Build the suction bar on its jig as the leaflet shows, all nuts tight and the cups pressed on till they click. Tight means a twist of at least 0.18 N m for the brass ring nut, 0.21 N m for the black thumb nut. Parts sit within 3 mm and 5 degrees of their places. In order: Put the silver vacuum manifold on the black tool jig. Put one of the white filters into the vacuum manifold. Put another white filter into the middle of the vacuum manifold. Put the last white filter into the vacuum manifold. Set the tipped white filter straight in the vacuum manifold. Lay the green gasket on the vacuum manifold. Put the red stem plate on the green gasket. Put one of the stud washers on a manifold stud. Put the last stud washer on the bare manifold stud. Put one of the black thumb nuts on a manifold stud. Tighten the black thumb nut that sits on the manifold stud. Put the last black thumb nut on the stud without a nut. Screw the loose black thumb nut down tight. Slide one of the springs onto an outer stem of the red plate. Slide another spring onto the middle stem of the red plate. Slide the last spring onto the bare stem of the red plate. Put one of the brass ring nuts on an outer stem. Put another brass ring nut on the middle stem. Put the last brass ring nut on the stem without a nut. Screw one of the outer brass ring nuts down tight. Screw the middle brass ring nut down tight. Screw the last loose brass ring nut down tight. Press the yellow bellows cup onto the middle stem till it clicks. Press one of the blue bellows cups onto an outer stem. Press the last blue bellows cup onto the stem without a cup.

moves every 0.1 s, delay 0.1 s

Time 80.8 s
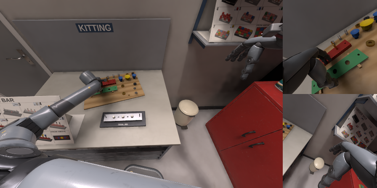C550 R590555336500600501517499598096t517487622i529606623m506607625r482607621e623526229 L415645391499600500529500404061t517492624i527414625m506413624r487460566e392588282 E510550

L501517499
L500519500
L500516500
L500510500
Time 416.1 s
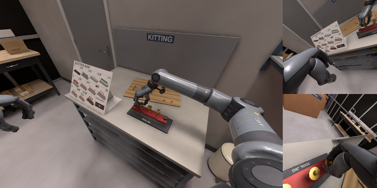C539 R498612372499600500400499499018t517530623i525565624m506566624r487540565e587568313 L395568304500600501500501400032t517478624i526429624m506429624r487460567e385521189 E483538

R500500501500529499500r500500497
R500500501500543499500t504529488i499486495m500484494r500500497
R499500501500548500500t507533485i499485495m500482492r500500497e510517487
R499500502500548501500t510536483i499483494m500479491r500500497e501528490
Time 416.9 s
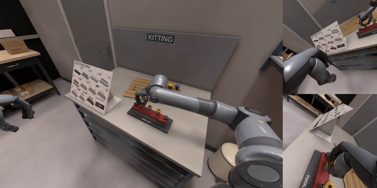C539 R497612371499600500431499572015t507531622i525559623m506566624r487540558e593574308 L396568304500600501500501400032t517478624i526429624m506429624r487460567e385522190 E483538

Rt514526491i499493498m500485494r500501499
Rt506510498i500497499m500494498
Rt499500500i500500499m500500499r500499501
Rt499499500i500501500m500501500r500499501
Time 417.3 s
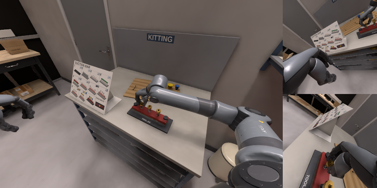C539 R497611371499600500431499572016t507530622i525560623m506567625r487542557e593574308 L396568304500600501500501400032t517478624i526429624m506429624r487460567e385522190 E483538

Rt500499500i500502500m500501500
R502500502t500499499i500500499m500503500
R501500501500501500500t501495500i500503500m500505500r500500501
Rt505493501i501507500r500499504
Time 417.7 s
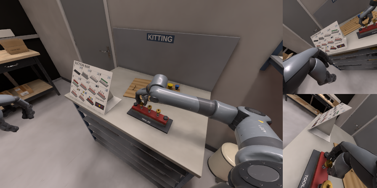C539 R498611372499600500432499573021t506528622i525564624m506568624r487541558e592574307 L395568304500600501500501400032t517478624i526429624m506429624r487460567e385521189 E483538

R500500499t508495501i501509501m500501500r500499506
Rt507498501i501506501r500499506
Rt505500501i500501501r500500504
Rr500501503
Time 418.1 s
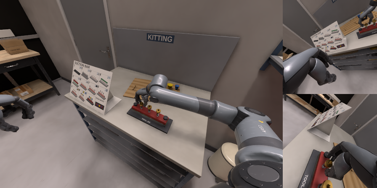C539 R498611372499600500432499573033t514522623i526573624m506571624r487540564e592574307 L395568304500600501500501400032t517478624i526429624m506429624r487460567e385521190 E483538

Rt502500500 L500500499
Rr500500501
Rt501500500
R500498500
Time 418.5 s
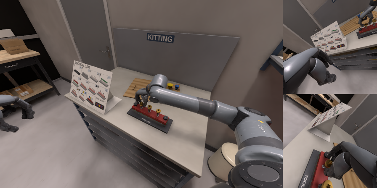C539 R498611372499600500432499573032t516522623i526571625m506571624r487540566e592574307 L395568304500600501500501400032t517478624i526429624m506429624r487460567e385521189 E483538

R500486500
R500473500500499499500t500499500i500501500m500502500
R502475499500495499500 L500500500
R504486497500491500500
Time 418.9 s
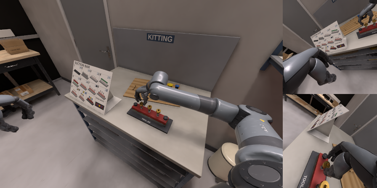C539 R498605372499600500432499573032t517522624i526571625m506571624r487540567e592572308 L395568304500600501500501400032t517478624i526429624m506429624r487460567e385521189 E483538

R506492496500487501500
R508493496500484500500 L501499501
R509494496500483500500
R509495495500482500500
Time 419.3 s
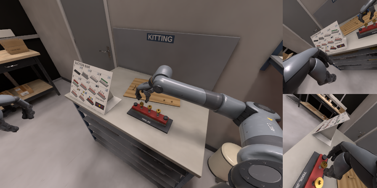C539 R500601370499600501419499559034t516521624i526572625m506573624r487540567e595568307 L396568304500600501500501400032t517478624i526429624m506429624r487460567e385521190 E483538

R508497494500482500500
R509498494499483500500
R509499495499483500500
R509500495500483500500
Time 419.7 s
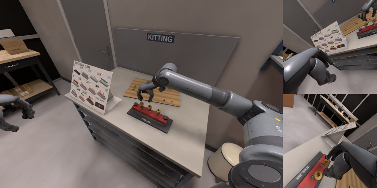C539 R504599368499600501407499536034t516521624i526572625m506573624r487540567e597566306 L396568304500600501500501400032t517478624i526429624m506429624r487460567e385522190 E483538

R509502495500483500500
R509502495500483500500
R508504495499483500500
R507505495499483500500
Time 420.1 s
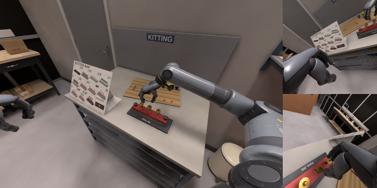C539 R508600365499600501400499507034t516521624i526572625m506573624r487540567e597566306 L396568304500600501500501400032t517478624i526429624m506429624r487460567e385522190 E483538

R507506496500484500500
R505506497500487499500
R503504498500493499500
hold
